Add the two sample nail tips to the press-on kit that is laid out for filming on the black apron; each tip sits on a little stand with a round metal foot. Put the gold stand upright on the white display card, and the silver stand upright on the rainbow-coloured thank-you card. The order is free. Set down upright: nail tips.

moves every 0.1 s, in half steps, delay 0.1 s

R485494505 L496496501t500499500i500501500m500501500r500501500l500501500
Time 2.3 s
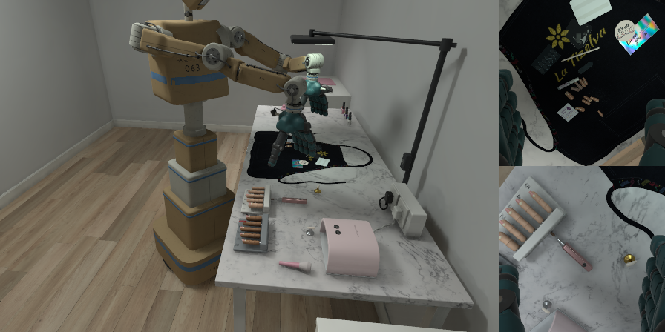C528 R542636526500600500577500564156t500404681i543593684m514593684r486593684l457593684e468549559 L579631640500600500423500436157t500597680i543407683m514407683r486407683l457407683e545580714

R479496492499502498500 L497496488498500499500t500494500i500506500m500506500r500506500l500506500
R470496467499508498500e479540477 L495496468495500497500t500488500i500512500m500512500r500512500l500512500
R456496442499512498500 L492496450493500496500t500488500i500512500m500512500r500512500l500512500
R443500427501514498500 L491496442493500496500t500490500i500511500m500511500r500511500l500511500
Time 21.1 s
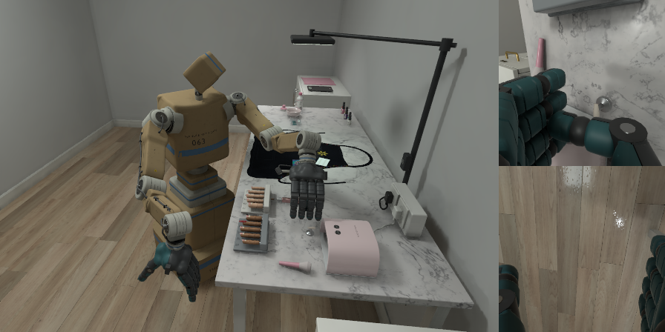C528 R433720439480598503598520495156t500404681i543593684m514593684r486593684l457593684e403667508 L551668468493577436508564576000t500477653i543470684m514470684r486470684l457470684e527643585

L496540499
L496540501
L499534502
L497526505
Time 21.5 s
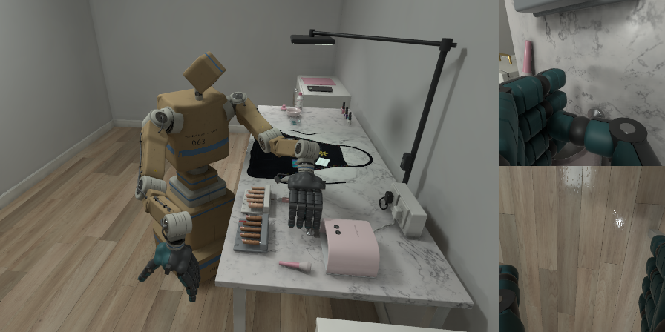C528 R433720438480598503598520496156t500404681i543593684m514593684r486593684l457593684e403667508 L551676467493577436508564576000t500477652i543470684m514470684r486470684l457470684e526645585

L498516507500500500500
R499496504 L497508511
L500502513
L500498521
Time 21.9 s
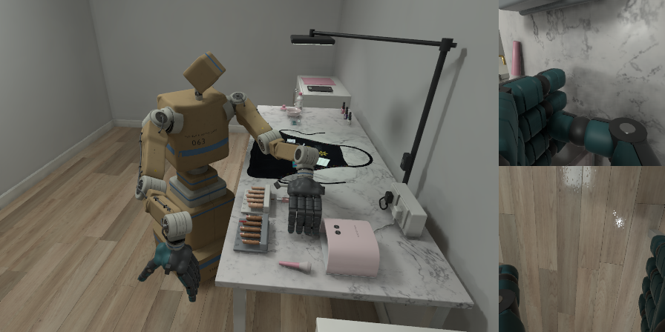C528 R433720438480598503598520496156t500404681i543593684m514593684r486593684l457593684e403667508 L551681467493577437508564577000t500477652i543470684m514470684r486470684l457470684e526648585

L502494529
L503494537500496500500
L501496539500492500500m500505499r500505499
L497498538500480500500
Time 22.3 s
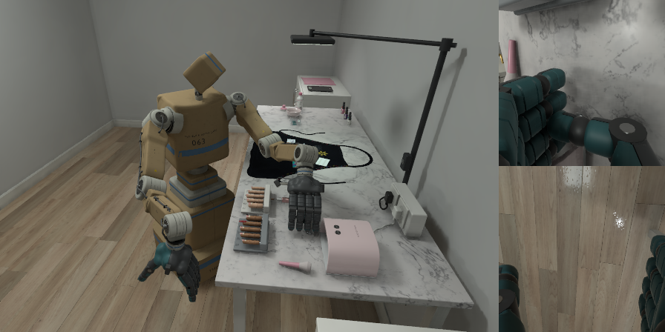C528 R433720439480598503598520496156t500404681i543593684m514593684r486593684l457593684e403667508 L552681471494577436507564577000t500477652i543470684m514470684r486470684l457470684e527654588

L492498536500470500500m500504499r500504499
L487498533500466500500
L486498531502466499500
L484498532502466501500
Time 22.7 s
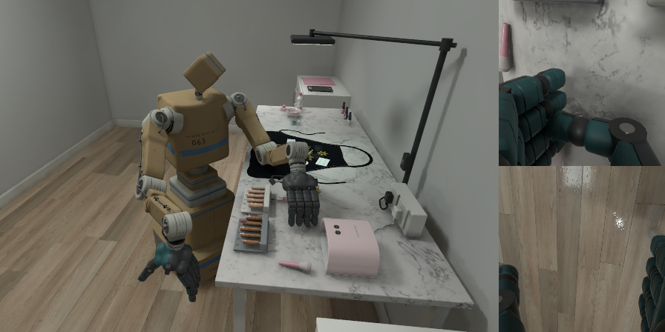C528 R433720439480598503598520496156t500404681i543593684m514593684r486593684l457593684e404667508 L551681479506576436493564576000t500477652i543470684m514470684r486470684l457470684e522667592

L484498530501466502500
L482498530500466500500
R499496504 L501502504501500502500
L503496503500498500500
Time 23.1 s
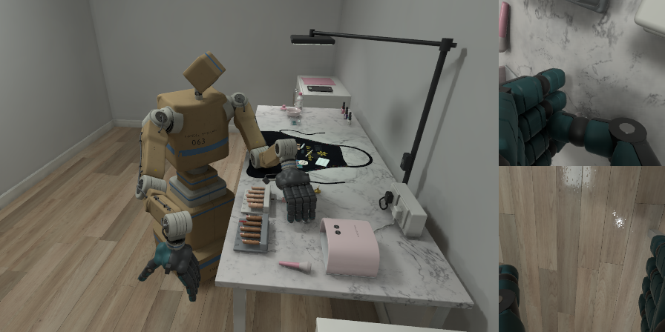C528 R433720439480598503598520496156t500404681i543593684m514593684r486593684l457593684e404667508 L549680483516577438480564574000t500477652i543470684m514470684r486470684l457470684e517672593

hold
L501498502
hold
hold
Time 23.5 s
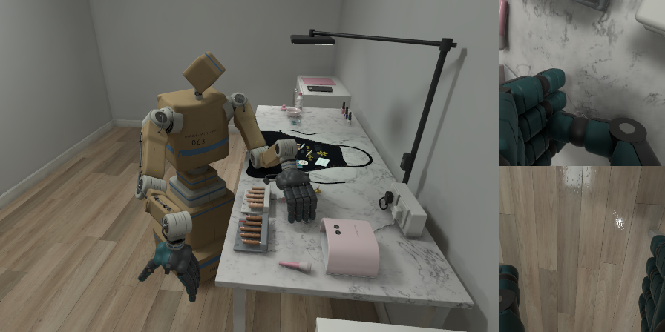C528 R433720439480598503598520495156t500404681i543593684m514593684r486593684l457593684e404667508 L549680483517577438479564574000t500477652i543470684m514470684r486470684l457470684e517672593

L499494504507500502500
L501492504516498504500
L498488509520494505500
L491488519523488506500
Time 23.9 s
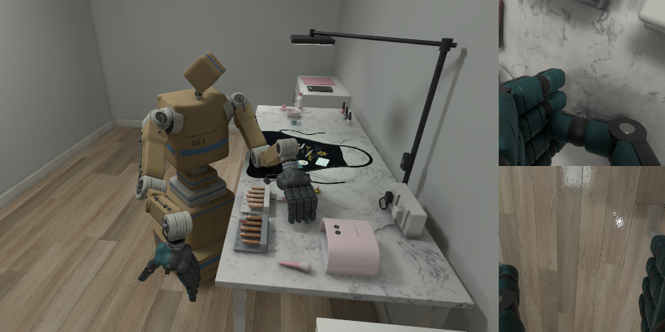C528 R433720439480598503598520496156t500404681i543593684m514593684r486593684l457593684e404667508 L550680483516580443478560577000t500477652i543470684m514470684r486470684l457470684e518668591

L486490525521484506500
L485490525519482507500
L483492528519482507500
L482492530517484508500
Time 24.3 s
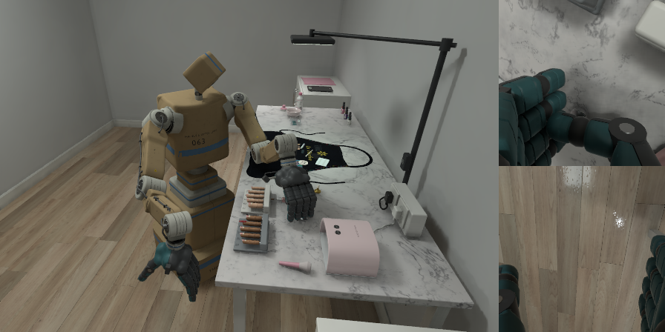C528 R433720439480598503598520496156t500404681i543593684m514593684r486593684l457593684e403667508 L547679488517589457467546582000t500476651i543470684m514470684r486470684l457470684e517661586

L486494525510492505500
L496494514
L501492502502500501500
L505484494502500501500
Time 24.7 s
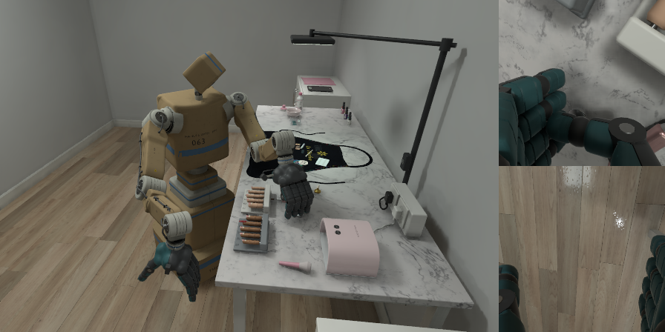C528 R433720439480598503598520495156t500404681i543593684m514593684r486593684l457593684e404667508 L545678492517592466459538583000t500476651i543470684m514470684r486470684l457470684e517658585

L507472494502500501500
L506460498
L511458509
L521466521502500501500
